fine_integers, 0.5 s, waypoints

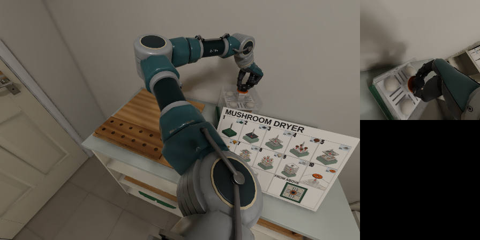R 18 -735 253, 0 1 -100, -74 -67 -1, 28, tips 15 25 124, 24 68 126, 6 69 125, -10 41 58, -21 40 52. Base. Head -68 45. Camera 83 -83 613, 26 -65 -71, -93 -37 0
1828,-73524,25259,-28596,12763,35,2834,1543,2523,12401,2389,6770,12574,637,6944,12516,-973,4090,5767,-2111,3994,5234,0,0,0,-11865,7846

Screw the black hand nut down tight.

1666,-73508,25368,-20771,23452,39,1351,1593,2909,12304,2389,6572,12477,639,6721,12413,-1052,4153,5631,-2098,4064,5177,-6,5,-6,-11824,7844
